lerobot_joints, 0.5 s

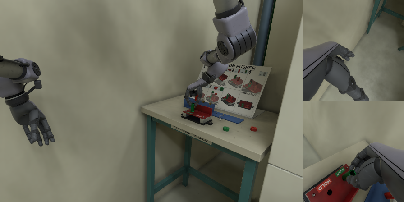R joints 3 30 75 66 -66 -74, 408 -408 943, -2 -1 -100, 57 82 -1, 13, tips 15 33 124, 22 61 124, 5 61 124, -12 41 58, -27 38 53. L joints -39 6 114 21 -70 8, 128 229 934, -52 -32 -79, -84 1 54, 96, tips 15 12 123, 26 -105 124, 5 -106 125, -16 -106 122, -40 -102 103. Torso joints 730. Base. Camera -488 -38 1253, 94 -15 -30, -16 -99 1
{"right_j1.pos": 2.6, "right_j2.pos": 30.2, "right_j3.pos": 75.0, "right_j4.pos": 66.1, "right_j5.pos": -66.3, "right_j6.pos": -73.8, "right_grip.pos": 13, "right_thumb_x.pos": 15.0, "right_thumb_y.pos": 33.0, "right_thumb_z.pos": 123.8, "right_index_x.pos": 21.7, "right_index_y.pos": 61.0, "right_index_z.pos": 124.4, "right_middle_x.pos": 5.0, "right_middle_y.pos": 60.8, "right_middle_z.pos": 124.2, "right_ring_x.pos": -11.6, "right_ring_y.pos": 41.0, "right_ring_z.pos": 57.6, "right_little_x.pos": -27.3, "right_little_y.pos": 38.2, "right_little_z.pos": 53.4, "left_j1.pos": -38.5, "left_j2.pos": 5.9, "left_j3.pos": 113.9, "left_j4.pos": 21.0, "left_j5.pos": -70.0, "left_j6.pos": 7.8, "left_grip.pos": 100, "left_thumb_x.pos": 15.0, "left_thumb_y.pos": 12.0, "left_thumb_z.pos": 123.1, "left_index_x.pos": 25.9, "left_index_y.pos": -105.4, "left_index_z.pos": 124.4, "left_middle_x.pos": 5.0, "left_middle_y.pos": -106.2, "left_middle_z.pos": 125.3, "left_ring_x.pos": -16.1, "left_ring_y.pos": -106.3, "left_ring_z.pos": 121.7, "left_little_x.pos": -39.7, "left_little_y.pos": -102.0, "left_little_z.pos": 103.2, "t1.pos": 730.0, "forward.pos": 0.0, "left.pos": 0.0, "turn_left.pos": 0.0}

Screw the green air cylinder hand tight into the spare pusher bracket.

{"right_j1.pos": -10.3, "right_j2.pos": 19.5, "right_j3.pos": 88.4, "right_j4.pos": 16.6, "right_j5.pos": -41.8, "right_j6.pos": 5.0, "right_grip.pos": 0, "right_thumb_x.pos": 16.6, "right_thumb_y.pos": 47.4, "right_thumb_z.pos": 119.0, "right_index_x.pos": 21.7, "right_index_y.pos": 54.5, "right_index_z.pos": 122.7, "right_middle_x.pos": 5.0, "right_middle_y.pos": 54.6, "right_middle_z.pos": 122.2, "right_ring_x.pos": -11.6, "right_ring_y.pos": 42.6, "right_ring_z.pos": 55.4, "right_little_x.pos": -27.3, "right_little_y.pos": 39.2, "right_little_z.pos": 51.4, "left_j1.pos": -38.5, "left_j2.pos": 5.9, "left_j3.pos": 113.9, "left_j4.pos": 20.9, "left_j5.pos": -69.9, "left_j6.pos": 7.8, "left_grip.pos": 100, "left_thumb_x.pos": 15.0, "left_thumb_y.pos": 12.0, "left_thumb_z.pos": 123.1, "left_index_x.pos": 25.9, "left_index_y.pos": -105.4, "left_index_z.pos": 124.4, "left_middle_x.pos": 5.0, "left_middle_y.pos": -106.2, "left_middle_z.pos": 125.3, "left_ring_x.pos": -16.1, "left_ring_y.pos": -106.3, "left_ring_z.pos": 121.7, "left_little_x.pos": -39.7, "left_little_y.pos": -102.0, "left_little_z.pos": 103.2, "t1.pos": 730.0, "forward.pos": 0.1, "left.pos": -0.1, "turn_left.pos": 0.0}
